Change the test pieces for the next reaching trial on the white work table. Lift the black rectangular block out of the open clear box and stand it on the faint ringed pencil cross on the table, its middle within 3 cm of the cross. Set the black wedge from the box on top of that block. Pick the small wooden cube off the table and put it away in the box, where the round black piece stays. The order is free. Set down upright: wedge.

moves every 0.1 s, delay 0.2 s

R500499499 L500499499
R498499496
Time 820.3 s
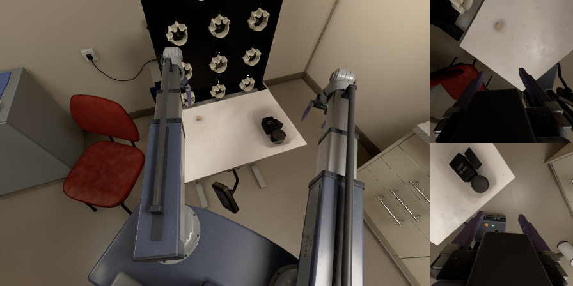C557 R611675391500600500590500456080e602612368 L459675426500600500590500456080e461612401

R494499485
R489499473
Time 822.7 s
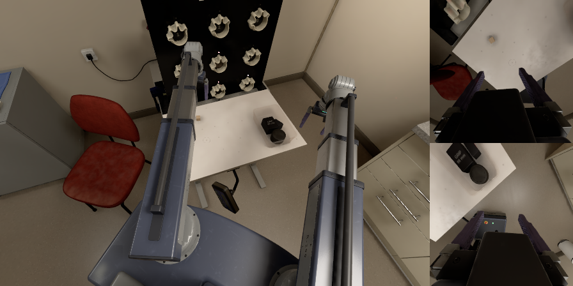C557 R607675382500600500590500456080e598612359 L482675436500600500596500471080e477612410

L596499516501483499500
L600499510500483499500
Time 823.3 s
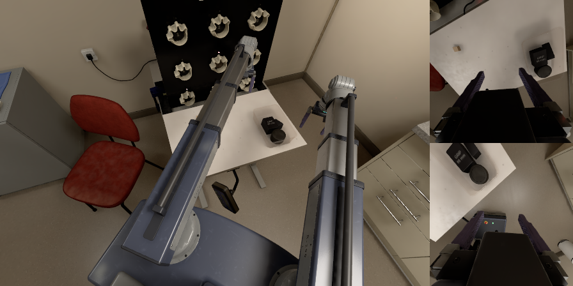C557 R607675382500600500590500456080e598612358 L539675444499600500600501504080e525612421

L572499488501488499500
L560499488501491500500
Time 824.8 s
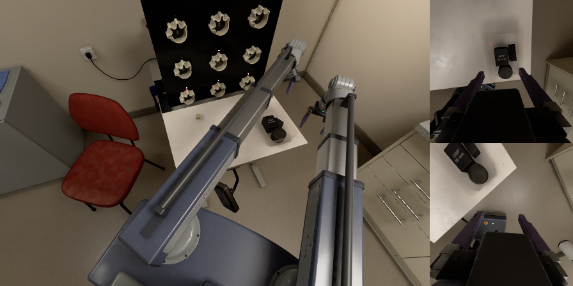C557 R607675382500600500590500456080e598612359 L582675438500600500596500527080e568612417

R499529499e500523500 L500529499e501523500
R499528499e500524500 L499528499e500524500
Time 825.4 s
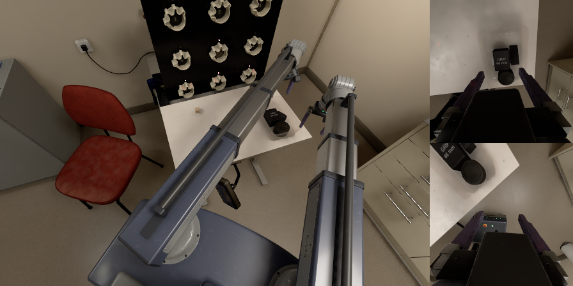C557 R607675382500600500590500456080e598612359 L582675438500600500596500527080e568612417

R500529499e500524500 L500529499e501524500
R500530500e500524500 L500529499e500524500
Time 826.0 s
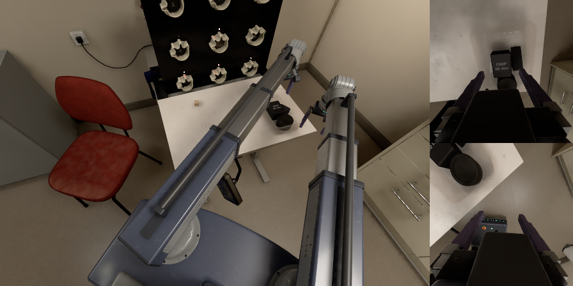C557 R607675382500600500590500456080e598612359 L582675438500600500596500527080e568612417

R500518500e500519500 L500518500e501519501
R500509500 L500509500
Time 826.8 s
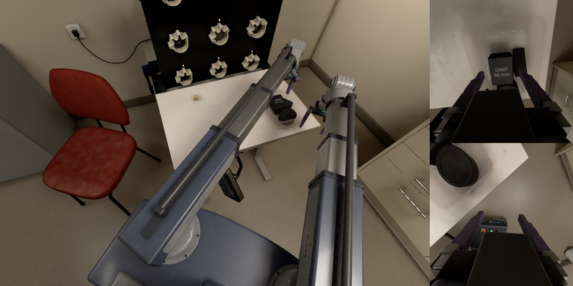C557 R607675382500600500590500456080e598612359 L582675438500600500596500527080e568612417

R499524500e500524500 L500524500e501524500
R499521500e500523500 L499521499e500523500
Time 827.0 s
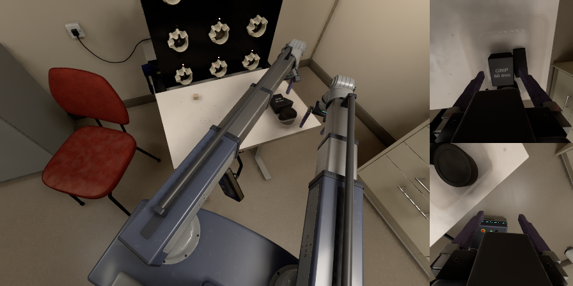C557 R607675382500600500590500456080e598612359 L582675438500600500596500527080e568612417

R500514500e500515500 L500514499e500515500
R500505499
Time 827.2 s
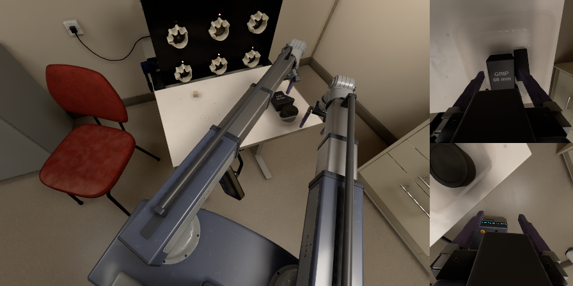C557 R607675382500600500590500456080e598613359 L582675438500600500596500527080e568613417

hold
hold
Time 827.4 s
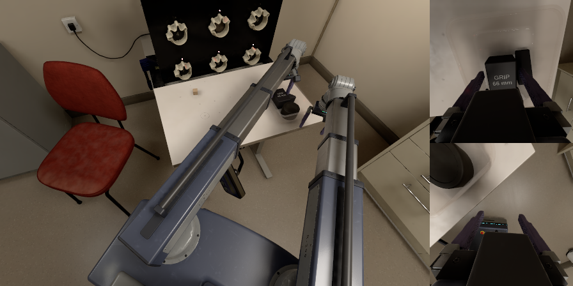C557 R607675382500600500590500456080e598612359 L582675438500600500596500527080e568612417

hold
hold
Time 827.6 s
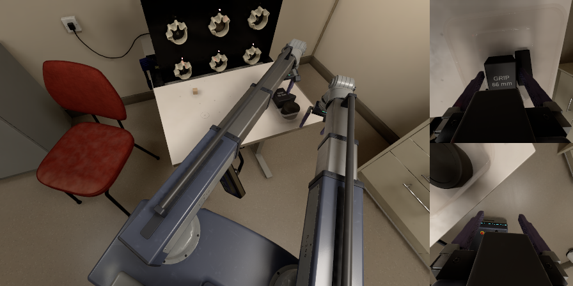C557 R607675382500600500590500456080e598612359 L582675438500600500596500527080e568612417

L499499500500500500460
L499499500500500500460
L499499500500500500460
L500499499
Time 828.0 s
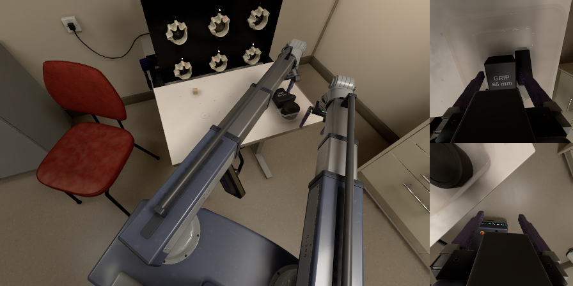C557 R607675382500600500590500456080e598612359 L582675438500600500596500527080e568612417

L500499499500500500460
L500499499500500500460
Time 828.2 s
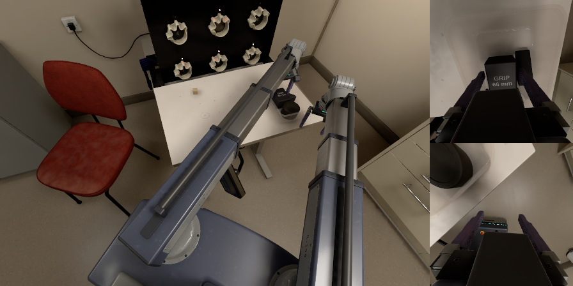C557 R607675382500600500590500456080e598612359 L582675438500600500596500527073e568612417

L500499499500500500490
L500499499500500500490
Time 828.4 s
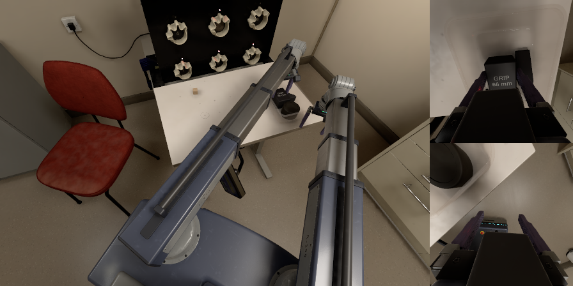C557 R607675382500600500590500456080e598612359 L582675438500600500596500527066e568612417

L500499499500500500490
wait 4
R500498500 L499498500
R500493500e500494500 L499492500e500494500
R499484499e500485500 L499484500e500485500
R499475499e500479499 L500475499e500479500
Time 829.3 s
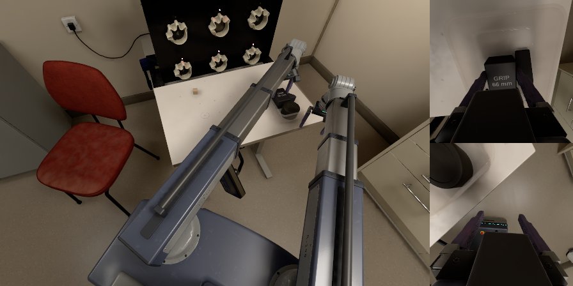C557 R607675382500600500590500456080e598612359 L582675438500600500596500527065e568612417

R499470499e500476500 L500469499e500476500
R500468500e500476500 L500467499e500476500
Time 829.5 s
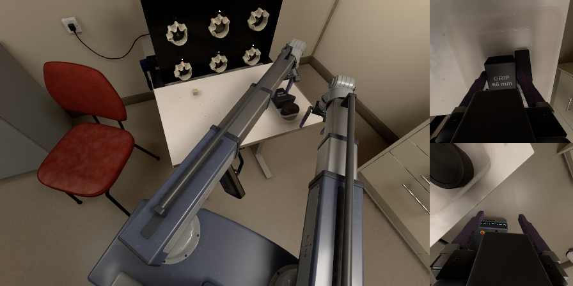C557 R607675382500600500590500456080e598612359 L582675438500600500596500527065e568612417

R500468499e500476500 L499468499e500476500
R500468499e500476500 L499467499e500476500
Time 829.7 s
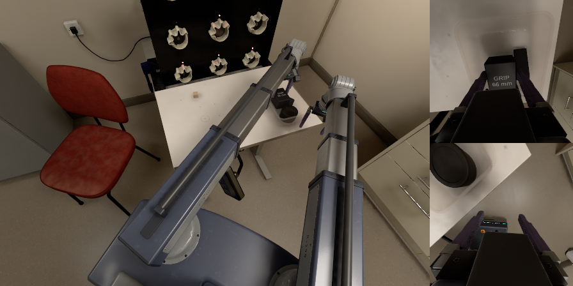C557 R607675382500600500590500456080e598612359 L582675438500600500596500527065e568612417

R500470499e500477500 L500469500e500477500
R500475500e500477500 L500474500e500477501
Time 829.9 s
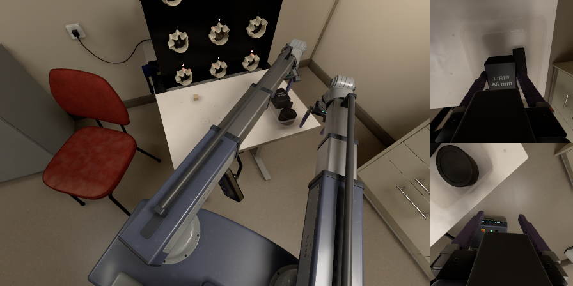C557 R607675382500600500590500456080e598612359 L582675438500600500596500527065e568612417

R499483500 L500482500
R499493499 L499492499
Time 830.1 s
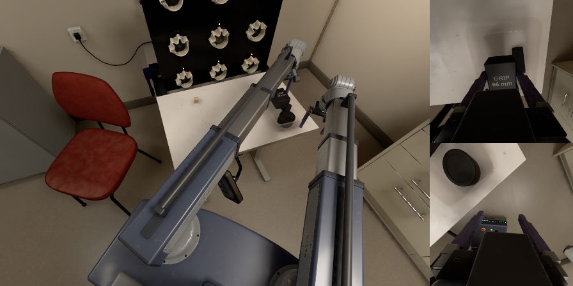C557 R607675382500600500590500456080e598612359 L582675438500600500596500527065e568612417

hold
hold
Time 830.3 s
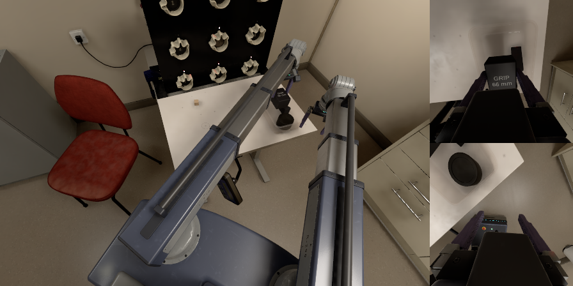C557 R607675382500600500590500456080e598612359 L582675438500600500596500527065e568612417

hold
hold
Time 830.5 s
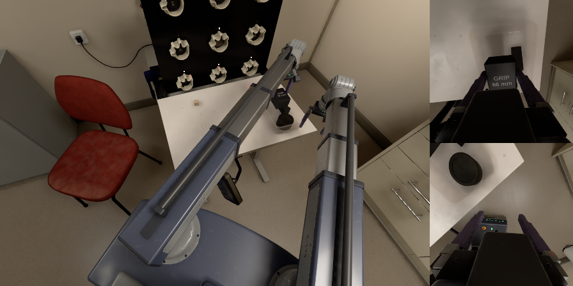C557 R607675382500600500590500456080e598612359 L582675438500600500596500527065e568612417

L496498499
L485498500
L466498501
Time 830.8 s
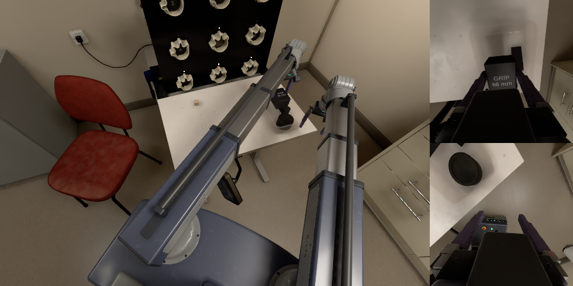C557 R607675382500600500590500456080e598612359 L582675438500600500596500527065e568612417

L444498501
L425498499
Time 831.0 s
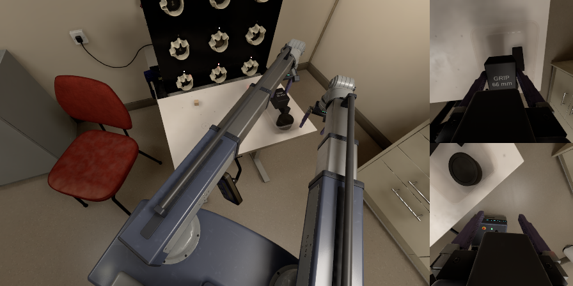C557 R607675382500600500590500456080e597612359 L580675438500600500596500527065e566612417

L411498494
L403498488
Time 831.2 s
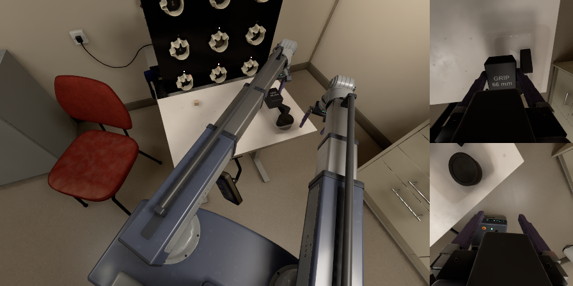C557 R607675382500600500590500456080e597612359 L569675438500600500596500527065e556612417

L398498482
L400498476
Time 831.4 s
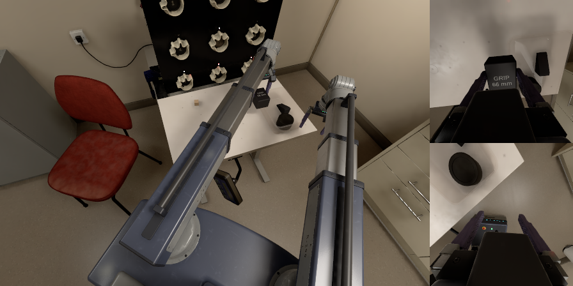C557 R607675382500600500590500456080e598612358 L552675438500600500596500527065e541612415

L406498471
L418498468
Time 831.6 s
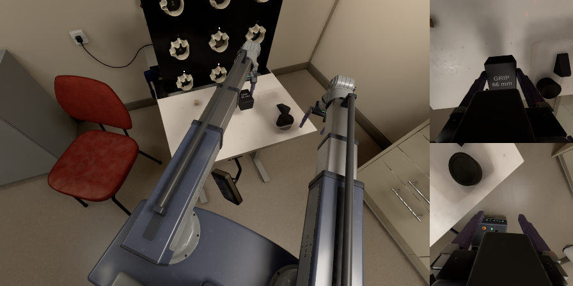C557 R607675382500600500590500456080e598612358 L531675435501600500596499527065e522612411

L429499468
L445499472
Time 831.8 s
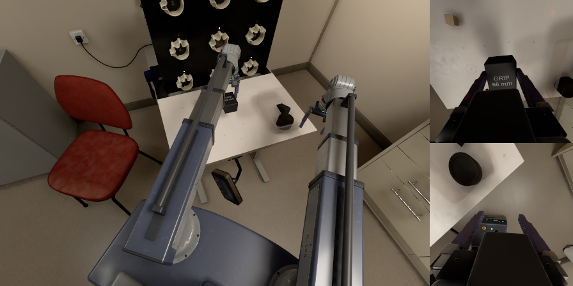C557 R607675382500600500590500456080e598612359 L512675429501600500596499527065e505612405

L462499479
L478499487
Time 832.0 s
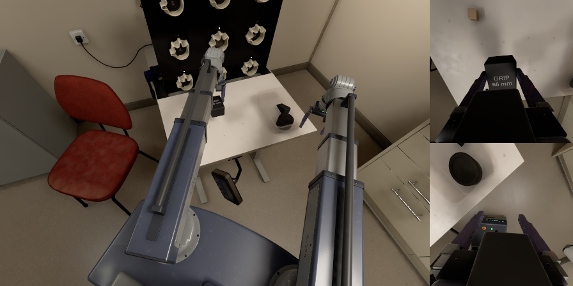C557 R607675382500600500590500456080e598612359 L497675423501600500596499527065e492612398

L491499495
hold
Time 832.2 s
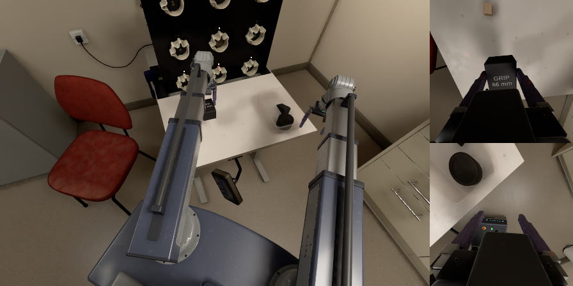C557 R607675382500600500590500456080e598612359 L488675418500600500596500527065e485612393

hold
hold
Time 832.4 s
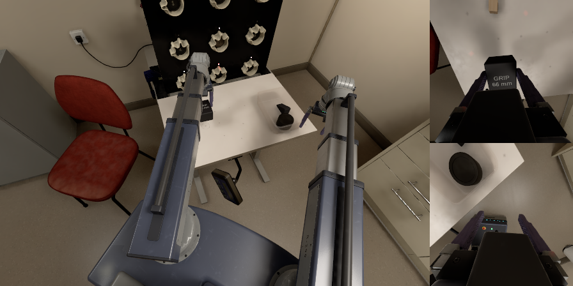C557 R607675382500600500590500456080e598612359 L486675417500600500596500527065e483612392

hold
hold
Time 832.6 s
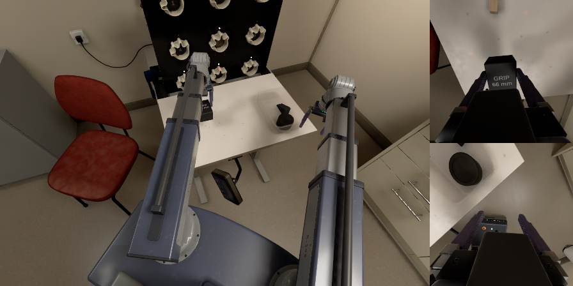C557 R607675382500600500590500456080e598612359 L486675417500600500596500527065e483612392

hold
L501499498
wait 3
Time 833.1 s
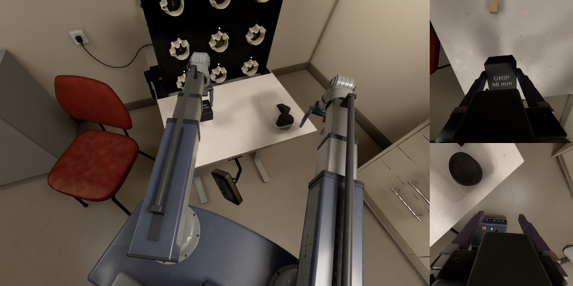C557 R607675382500600500590500456080e598612359 L486675417500600500596500527065e483612392

hold
R500504500e500505500 L500503500e500505500
R500511500e500512500 L500511500e500512500
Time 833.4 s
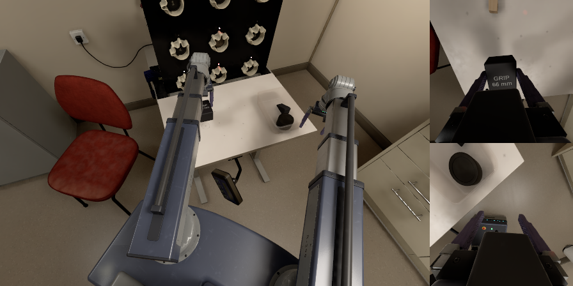C557 R607675382500600500590500456080e598612359 L486675417500600500596500527065e483612391

R500520499e500520500 L500519500e500520500
R500526499e500523499 L500526499e500523500
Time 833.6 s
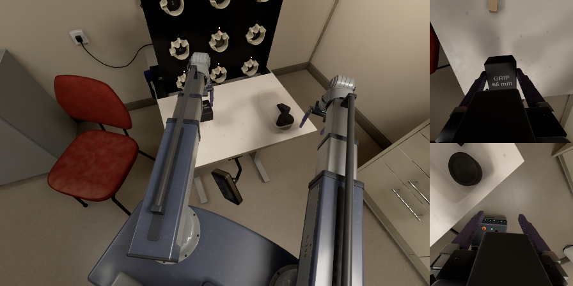C557 R607675382500600500590500456080e598611359 L486675417500600500596500527065e483611392

R500529499e500524500 L500529499e500524500
R500529500e500524500 L500529499e500524500
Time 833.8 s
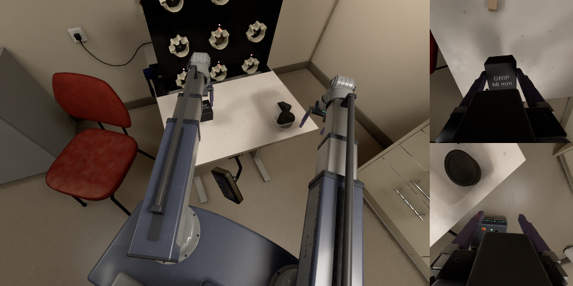C557 R607675382500600500590500456080e598611359 L486675417500600500596500527065e483611392

R500529500e500524500 L500529500e500524500
R500529500e500523500 L500528500e500523500
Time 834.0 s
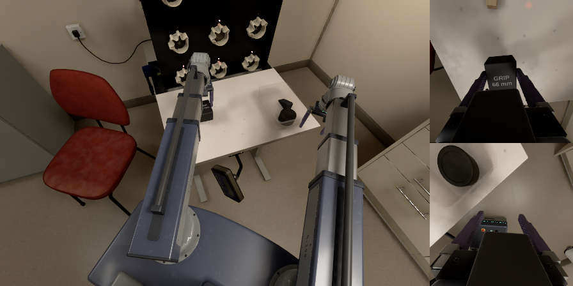C557 R607675382500600500590500456080e598611359 L486675417500600500596500527065e483611392

R500527499e500524500 L500526499e500524500
R500522499e500523499 L500521499e500523500
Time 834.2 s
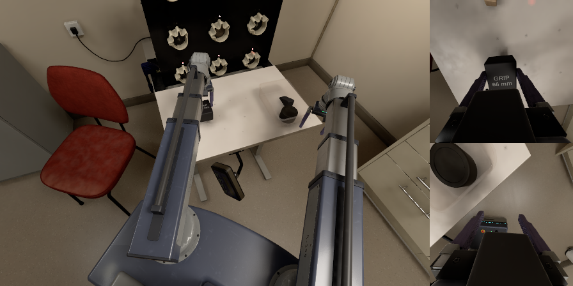C557 R607675382500600500590500456080e598611359 L486675417500600500596500527065e483611392

R500513499 L500512499
hold
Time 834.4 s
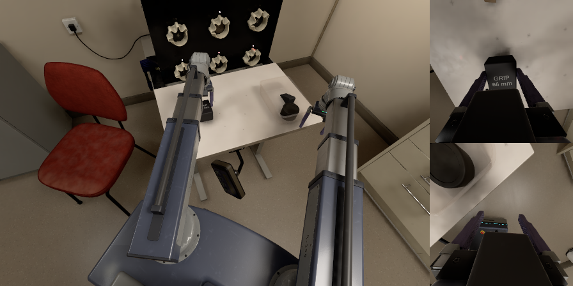C557 R607675382500600500590500456080e598611359 L486675417500600500596500527065e483611392

hold
L500499500
